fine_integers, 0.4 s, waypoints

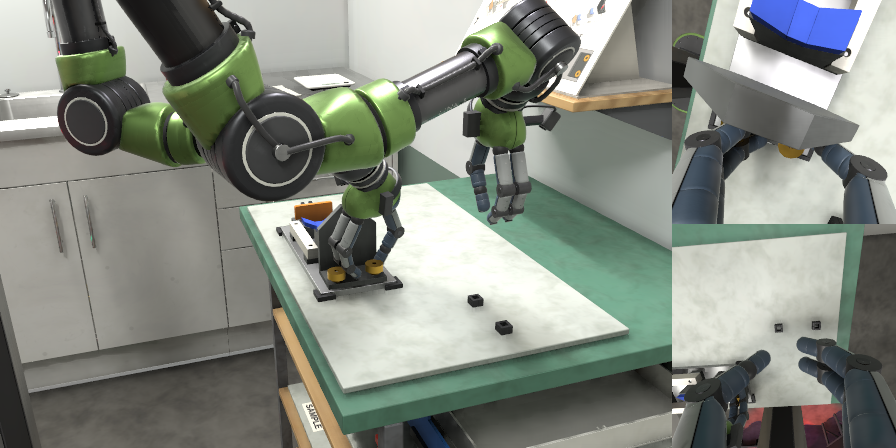R 588 -57 164, 0 0 -100, 2 -100 0, 27, tips 0 -23 145, 12 21 146, -12 22 146. L 451 72 49, -4 17 -98, 97 26 0, 32, tips 0 26 146, 12 -23 147, -12 -24 147. Base. Camera 149 -814 487, 26 89 -37, 96 -29 -3
58791,-5684,16390,31413,333,5,2703,0,-2262,14533,1152,2118,14603,-1151,2183,14597,45067,7227,4936,-18276,-23788,-1605,3239,0,2595,14561,1151,-2310,14664,-1152,-2397,14658,0,0,0

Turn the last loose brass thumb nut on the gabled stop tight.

58780,-5770,16341,31419,333,6,2696,0,-2255,14528,1151,2128,14597,-1152,2127,14590,47324,4026,4879,-18333,-23795,-1514,3071,0,2456,14523,1151,-2341,14664,-1152,-2421,14652,-1,33,-4
